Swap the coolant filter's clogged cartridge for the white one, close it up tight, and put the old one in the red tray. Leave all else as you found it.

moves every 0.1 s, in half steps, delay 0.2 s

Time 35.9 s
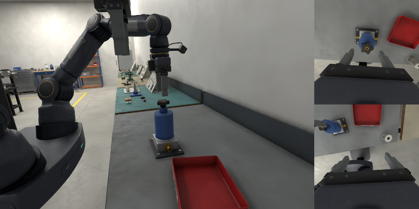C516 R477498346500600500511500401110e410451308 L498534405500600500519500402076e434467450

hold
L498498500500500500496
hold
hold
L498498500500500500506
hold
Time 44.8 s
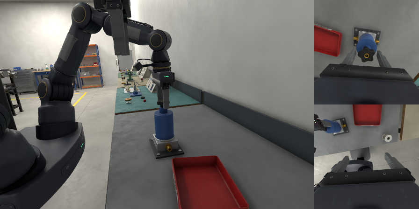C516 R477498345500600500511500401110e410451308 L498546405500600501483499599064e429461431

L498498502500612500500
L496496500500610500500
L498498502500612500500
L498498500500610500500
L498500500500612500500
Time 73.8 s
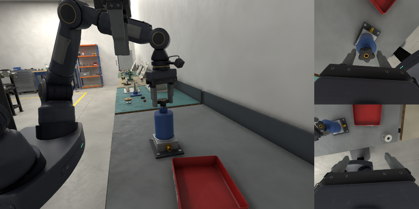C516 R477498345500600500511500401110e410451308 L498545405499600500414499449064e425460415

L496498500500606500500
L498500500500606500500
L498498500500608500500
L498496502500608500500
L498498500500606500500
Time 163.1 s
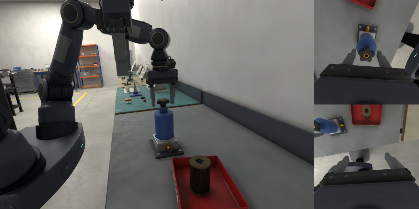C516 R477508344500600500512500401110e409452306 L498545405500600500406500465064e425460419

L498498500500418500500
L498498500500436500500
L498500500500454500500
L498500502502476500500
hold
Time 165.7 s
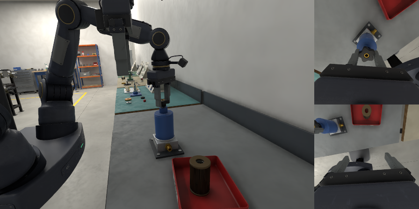C516 R477508344500600500512500401110e409452306 L498545405500600500426500433044e425460415

L496500502498608500500
L496500500498606500500
L496500500500608500500
L496500500500608502500
L496498500500608502500
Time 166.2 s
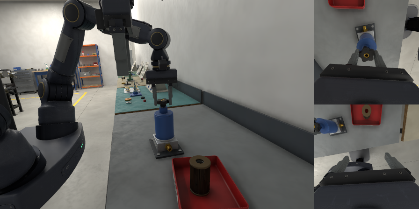C516 R478508344500600500512500401110e409452306 L498545405500600500401500513044e426460422

L496500500500606502500
L496500500500608502500
L496500500500608502500
L496500500500606502500
L496500500500610502500
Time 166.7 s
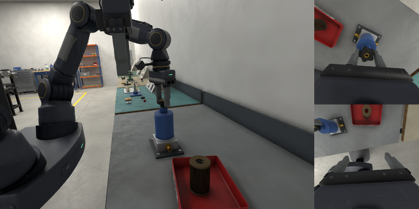C516 R477508344500600500512500401110e409452306 L498545405500600500456500590044e428460430

L496500500500608500500
L496498500500608500500
L498498500500606500500
L498500500500608500500
L498500502500610500500
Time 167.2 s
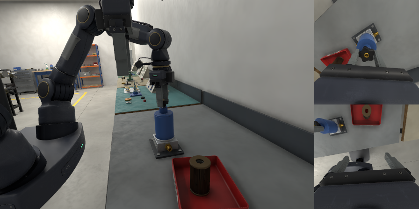C516 R478508344500600500512500401110e409452306 L498545405500600500548500588044e430462437

L498500502500608500500
L498500500500606500500
L498500500500608500500
L498498500500610500500
L498498500500606500500
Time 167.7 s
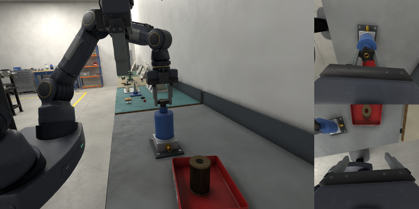C516 R477508344500600500512500401110e409452306 L498545405500600500600500510044e433465443

L498498500500610500500
L498498500500608500500
L496498500500608500500
L496500500500608500500
L498500500500606500500
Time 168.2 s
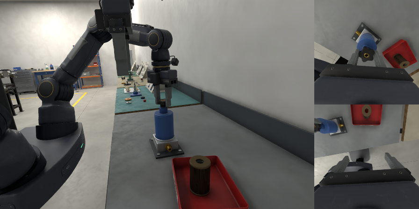C516 R477508344500600500512500401110e409452306 L498545405500600500564500423044e436468449

L498498500500598500500
L498498500500582500500
L498498502500562500500
L498498502500544500500
L498498502500526500500
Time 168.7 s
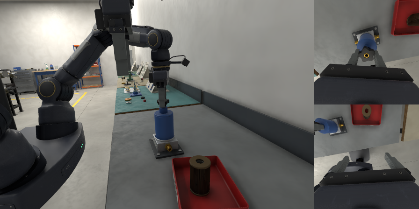C516 R477508344500600500512500401110e409452306 L498545405500600500480500402044e438472453

hold
hold
L498498502500500500520
hold
hold
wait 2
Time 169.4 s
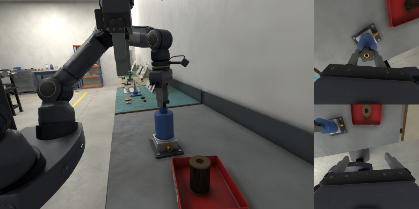C516 R477508344500600500512500401110e409452306 L498545405500600500460500408044e439473454

hold
hold
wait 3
L498498500500496500500
L498498500500484500500
L498500498500468500500
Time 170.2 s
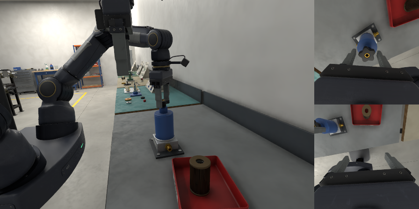C516 R477508344500600500512500401110e409452306 L498545405500600500460500408064e439473454

L498500498500448498500
L498500500500430498500
L496498500500412500500
L498498500500400500500
L498498500500394500500
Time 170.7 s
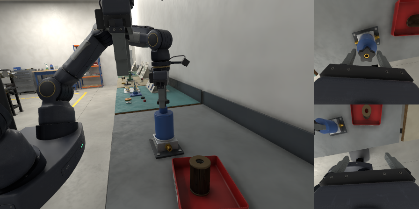C516 R477508344500600500512500401110e409452306 L498545405500600500503500400064e437470452

L496498500500392500500
L496498500500392500500
L498498500500392500500
L498500502500392500500
L498498500500394500500
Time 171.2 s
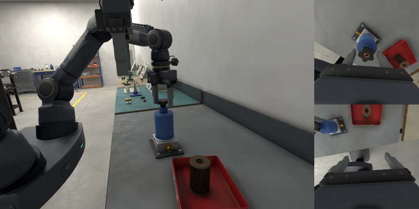C516 R477508344500600500512500401110e409452306 L498545405500600500578500437064e435467447

L498498500500394500500
L498498500500392500500
L496498502500394500500
L498498500502392500500
L498500500500392500500
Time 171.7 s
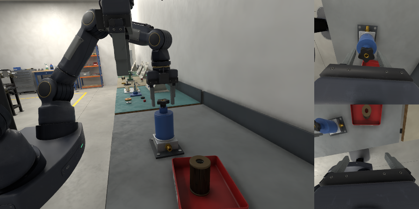C516 R477508344500600500512500401110e409452306 L498545405500600500593500538064e432463441

L498500498500390500500
L498498500500392500500
L498498500500392500500
L498498502500392500500
L498498500500394500500
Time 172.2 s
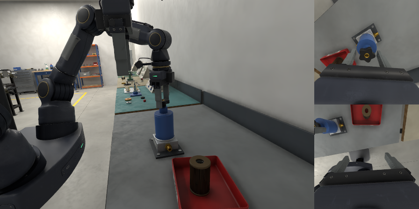C516 R477508344500600500512500401110e409452306 L498545405500600500530500595064e430462435

L498498500500392500500
L498500500500390500500
L496500502500392500500
L496500502500394500500
L498500502500392500500
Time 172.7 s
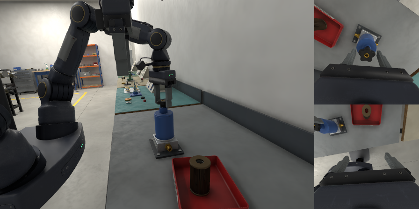C516 R477508344500600500512500401110e409452306 L498545405500600500438500578064e428460429

L498500500502394500500
L498498500502394500500
L496498500500392500500
L498498500500392500500
L498498500500394500500e493504458
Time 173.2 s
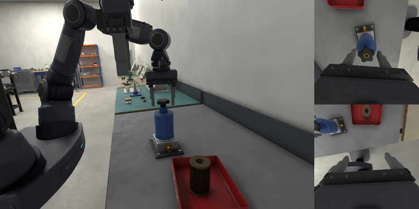C516 R478508344500600500512500401110e409452306 L498546405499600500400499493064e426460421

L498498500500404498500
L496500500500418498500
L498500502500436500500
L498498502500456500500
L498498502500476500500
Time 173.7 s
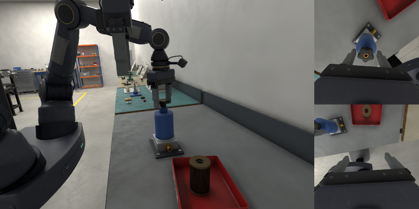C516 R477508344500600500512500401110e409452306 L498545405500600500442500418064e424460412

hold
hold
L498498500500500500460
L498498500500500500460
L498498500500500500460
hold
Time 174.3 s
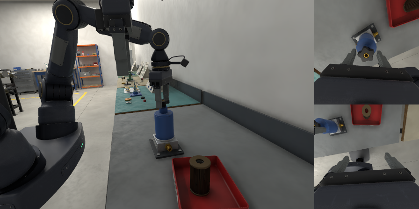C516 R478508344500600500512500401110e409452306 L498545405500600500461500408064e424461410

L498500502500500500460
L498500500500500500460
L496500500500500500490
L496500500500502500490
L496500500500502500490
hold
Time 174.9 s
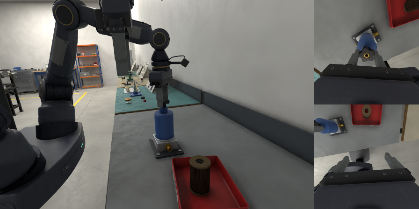C516 R478508344500600500512500401110e409452306 L498545405500600500461500408044e424461410

hold
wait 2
L496500500500514500500
L496498500500532500500
L498498500500554500500
L498498500500572500500
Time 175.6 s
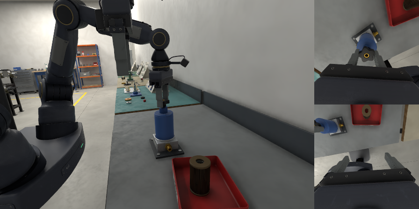C516 R478508344500600500512500401110e409452306 L498545405500600500454500411044e424461410

L498498500500590500500
L498498500500600500500
L498498500500608500500
L498498500500608500500
L498498500500608500500
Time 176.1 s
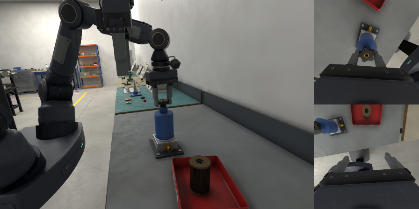C516 R477508344500600500512500401110e409452306 L498545405500600500406500465044e425460416

L498500500498608500500
L498498500498606500500
L498498500500608500500
L498500500500606500500
L498500500500608500500
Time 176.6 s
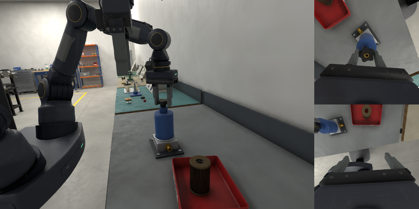C516 R477508344500600500512500401110e409452306 L498545405500600500418500558044e427460425

L498500500500608500500
L496500500500608502500
L496500500500608502500
L496500500500610502500
L498500500500606502500
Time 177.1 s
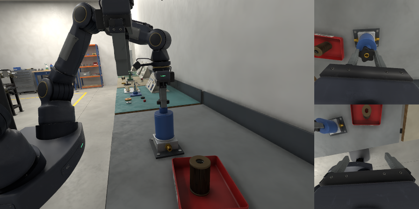C516 R477508344500600500512500401110e409452306 L498546405500600500502500600044e429461432

L498500500500606500500
L498500500500608500500
L498500500500608500500
L498500500500608500500
L498502500500606500500
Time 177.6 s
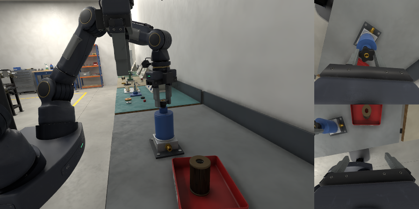C516 R477508344500600500512500401110e409452306 L498546405500600500584500554044e431463439

L498500500500608500500
L498500500500606500500
L498500500500610500500
L500500500500610500500
L500500500500608500500
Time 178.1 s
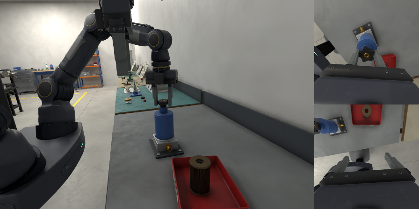C516 R477508344500600500512500401110e409452306 L498546405500600500592500462044e434466445

L498500500500608500500
L498500500500608500500
L498500500500606500500
L498500500500594500500
L498500500500580500500
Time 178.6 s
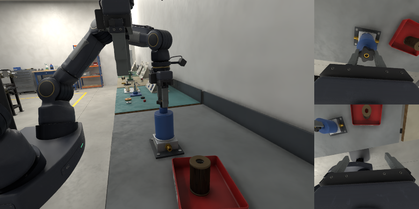C516 R478508344500600500512500401110e409452306 L498546405500600500520500402044e437469451

L498500500500562500500
L498500500500546500500
L498500500500524500500
L498500498500508500500
hold
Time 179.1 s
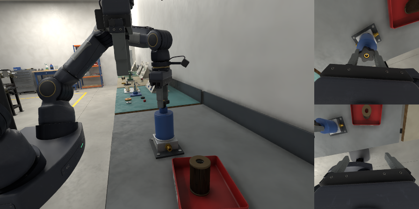C516 R477508344500600500512500401110e409452306 L498546405500600500461500408044e439472454

hold
L498500500500500500520
hold
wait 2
L498498500
hold
